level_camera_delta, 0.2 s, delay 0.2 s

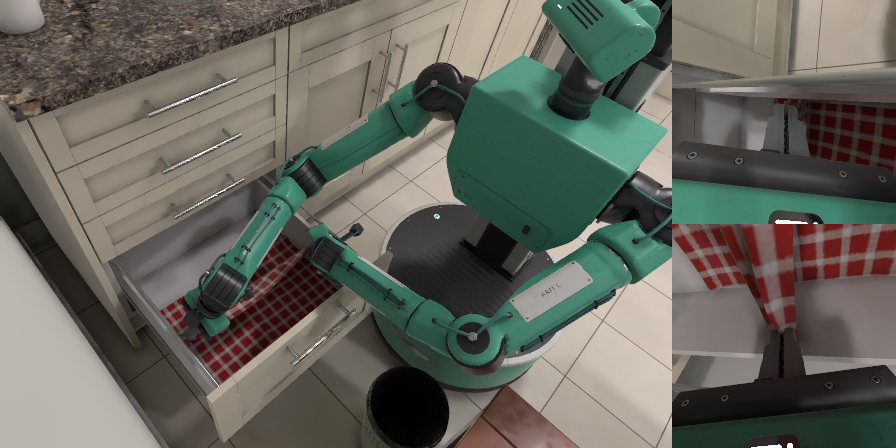R -238 1023 488, -44 89 -11, 65 24 -72, 2. L 57 987 764, -10 68 73, 45 69 -57, 2. Camera 1353, 8 76 64, 99 -11 0

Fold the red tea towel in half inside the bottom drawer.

R526539474483495486498 L518519480484496486498
